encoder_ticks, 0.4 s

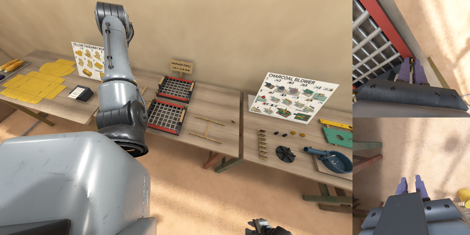R joints 59 11 -80 43 -69 -23 115, 554 -130 771, 0 -1 -100, 0 -100 1, 24. L joints 13 115 -117 127 11 -12 -168, -44 511 876, 0 1 -100, -90 -43 0, 13. Torso joints 487. Base. Head 85 58. Camera 166 69 1606, 5 53 -85, 100 -9 0
2715,2169,1143,2534,1266,1782,3354,24,2200,3353,721,3491,2177,1906,138,13,487,0,0,2048,3014,2707

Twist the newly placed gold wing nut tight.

2715,2169,1143,2535,1266,1781,3354,24,2199,3355,722,3493,2176,1906,138,44,487,0,0,2048,3014,2707
